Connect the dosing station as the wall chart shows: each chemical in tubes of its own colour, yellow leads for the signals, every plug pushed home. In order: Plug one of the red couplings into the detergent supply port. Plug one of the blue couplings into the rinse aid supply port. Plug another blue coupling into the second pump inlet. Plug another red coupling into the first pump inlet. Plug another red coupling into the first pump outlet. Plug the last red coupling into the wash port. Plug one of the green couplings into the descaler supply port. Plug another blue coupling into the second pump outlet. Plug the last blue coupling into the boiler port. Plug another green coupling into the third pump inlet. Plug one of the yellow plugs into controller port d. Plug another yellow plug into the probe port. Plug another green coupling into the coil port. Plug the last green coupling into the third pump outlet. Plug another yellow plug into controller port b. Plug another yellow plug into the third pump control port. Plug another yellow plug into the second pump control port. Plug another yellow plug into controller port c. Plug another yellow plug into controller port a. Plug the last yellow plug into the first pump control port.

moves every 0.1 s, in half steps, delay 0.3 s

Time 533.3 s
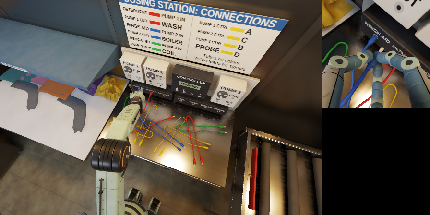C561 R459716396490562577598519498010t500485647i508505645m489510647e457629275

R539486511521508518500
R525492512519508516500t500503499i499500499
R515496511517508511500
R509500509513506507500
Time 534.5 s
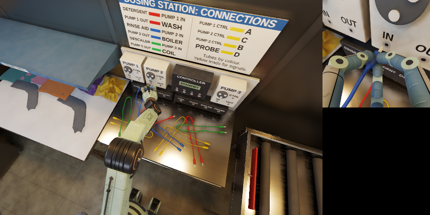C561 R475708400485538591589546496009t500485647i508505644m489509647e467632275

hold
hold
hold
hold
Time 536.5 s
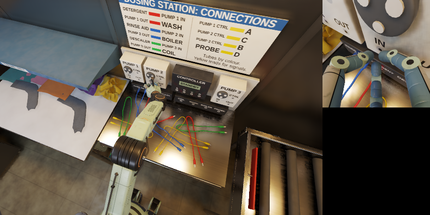C561 R478707404475549583587550496010t500487647i512507647m489507647e470636278

R497500494498502496500t500491500i507504500m492504500
R493500487495504492500
R491500487493506485500m493504500
R489504491494506479500
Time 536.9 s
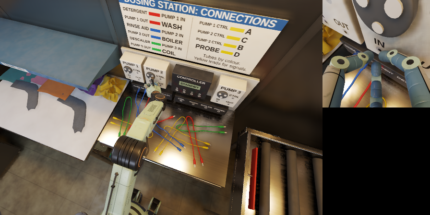C561 R479707404475550583587550496011t500486647i512507647m489507647e470636279

R487504493494508471500
R485506493495510469500
R481508492495510467500
R482510494497510466500
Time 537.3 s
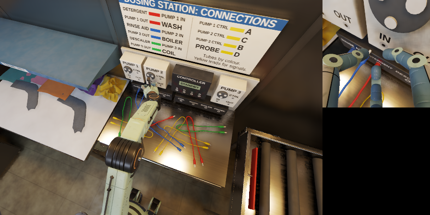C561 R477708402486556582592538490027t500478647i518510647m481511647e467633276

R482510496499508466500
R480514496499508466500
R480514498497508468500
R480516502497508466500
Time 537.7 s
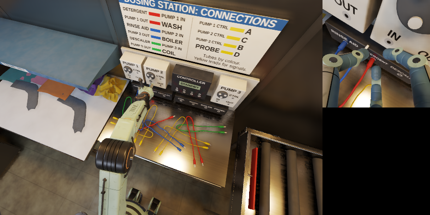C561 R474709401506559580598513483028t500478647i518511647m481511647e460630275

R482518504499508466500
R484516505503508468500
R484516505505508466500
R482516504507506466500
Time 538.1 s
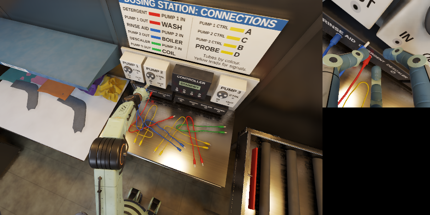C561 R470712401525556579597488478028t500478647i518511647m481511647e454631277

R483516507509506467500
R487516509511506467500
R489516509513504467500
R489516507515502469500
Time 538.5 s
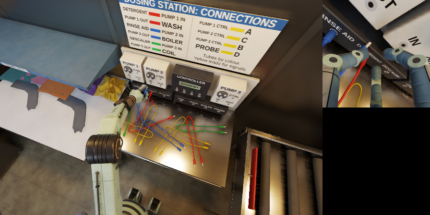C561 R467716402542545579589465472028t500478647i518511647m481511647e448635282

R494514505517502471500
R496514506517502471500
R497512506514500475500
R499508506512500481500
